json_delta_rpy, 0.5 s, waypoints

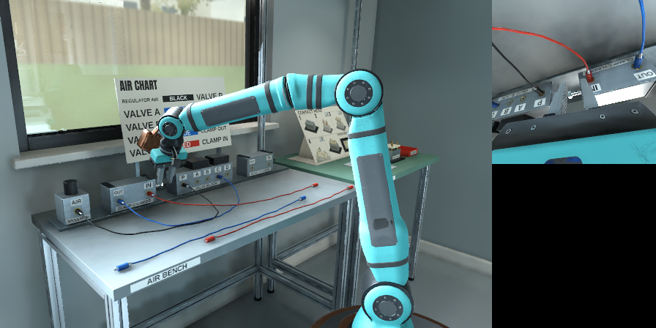R 748 272 105, 39 -7 -92, 19 98 0, 26. Camera -278 1014 483, 64 -73 -25, -75 -66 1

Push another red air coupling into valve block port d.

{"arm": {"position": {"x": -92.1, "y": -188.5, "z": 12.2}, "rotation": {"roll": -0.3, "pitch": -0.2, "yaw": -30.2}, "grip": 0.33}}
